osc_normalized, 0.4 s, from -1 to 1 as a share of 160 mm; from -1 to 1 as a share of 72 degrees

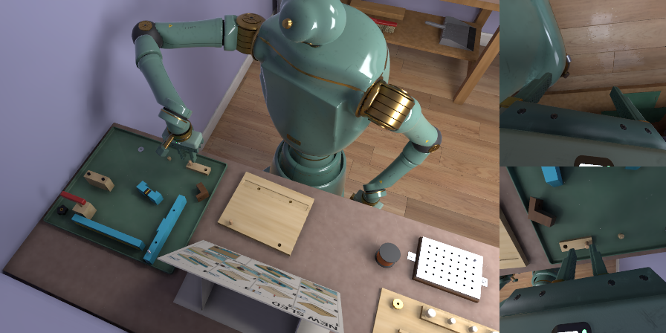R 468 -193 905, 1 1 -100, 36 -93 0, 26. L 21 302 416, 0 0 -100, 0 100 0, 110. Base. Camera 815 397 1871, -39 -36 -85, -65 76 -3

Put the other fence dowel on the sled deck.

[-0.020, -0.054, -0.017, -0.001, 0.003, -0.031, 0.53, 0.000, 0.000, 0.000, 0.000, 0.000, 0.000, -1.00, 0.000, 0.000, 0.000]
